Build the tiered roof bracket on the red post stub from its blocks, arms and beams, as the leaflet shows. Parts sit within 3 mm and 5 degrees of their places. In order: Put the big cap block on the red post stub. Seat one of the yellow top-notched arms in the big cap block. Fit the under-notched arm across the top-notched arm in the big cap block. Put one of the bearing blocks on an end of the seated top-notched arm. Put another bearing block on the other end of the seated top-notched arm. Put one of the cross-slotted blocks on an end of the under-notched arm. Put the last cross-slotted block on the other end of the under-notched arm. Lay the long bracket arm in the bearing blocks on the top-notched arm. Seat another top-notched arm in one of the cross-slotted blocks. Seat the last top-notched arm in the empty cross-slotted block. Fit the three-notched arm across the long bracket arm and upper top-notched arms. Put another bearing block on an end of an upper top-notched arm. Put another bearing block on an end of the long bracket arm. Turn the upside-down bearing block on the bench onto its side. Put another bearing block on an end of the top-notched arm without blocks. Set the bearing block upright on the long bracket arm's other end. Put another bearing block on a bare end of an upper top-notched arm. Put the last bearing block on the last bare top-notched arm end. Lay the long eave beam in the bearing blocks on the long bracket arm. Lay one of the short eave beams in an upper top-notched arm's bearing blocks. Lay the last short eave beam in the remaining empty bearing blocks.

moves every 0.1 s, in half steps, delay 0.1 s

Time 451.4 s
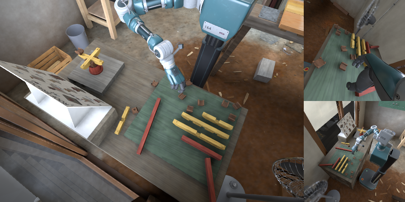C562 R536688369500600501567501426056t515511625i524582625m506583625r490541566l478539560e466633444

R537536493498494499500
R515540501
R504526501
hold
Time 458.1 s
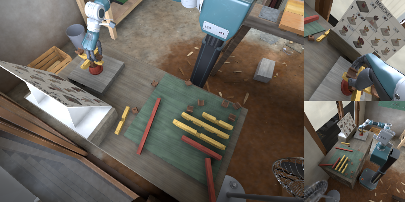C562 R423667406500600500456500410029t515524624i524568625m506569625r490542556l478542551e473617500

R510506502498508499500
R506506500
R504504501
hold
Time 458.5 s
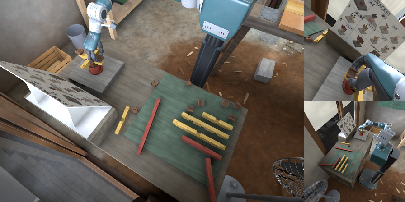C562 R424669406501600499452499412029t515524624i524568625m506569625r490542556l478542551e474617501

hold
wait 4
R503498499
hold
R502500501
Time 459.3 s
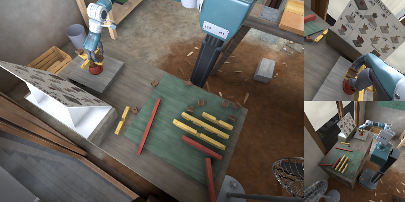C562 R424669406501600499452500412029t515524624i524568625m506569625r490542556l478542551e474617501

R502502501
R504506501
R504508500
hold
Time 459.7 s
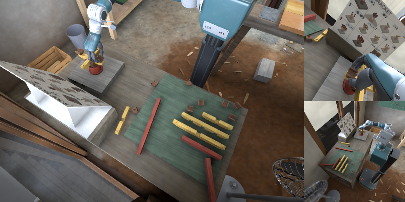C562 R424670406501600499452499412029t515524624i524568625m506569625r490542556l478542551e474617501

hold
hold
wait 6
R504500500t501506499i499496499m500497499
R504502500t501500500i500499500m500499500
